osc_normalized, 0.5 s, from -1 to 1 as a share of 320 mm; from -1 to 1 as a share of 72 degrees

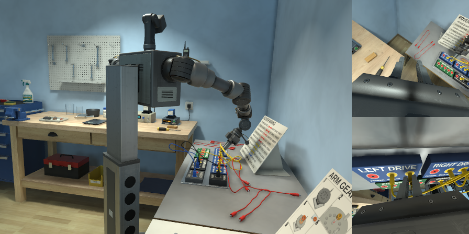R 490 -170 63, -50 35 -79, -57 -82 -1, 10. L 474 366 426, 64 -29 -71, -42 -91 0, 32. Base. Camera -670 -1163 513, 61 78 -16, 79 -61 3

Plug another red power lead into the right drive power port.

[0.003, -0.005, 0.007, 0.000, 0.000, 0.000, 0.41, 0.000, 0.000, 0.000, 0.000, 0.000, 0.000, 0.41, 0.000, 0.000, 0.000]
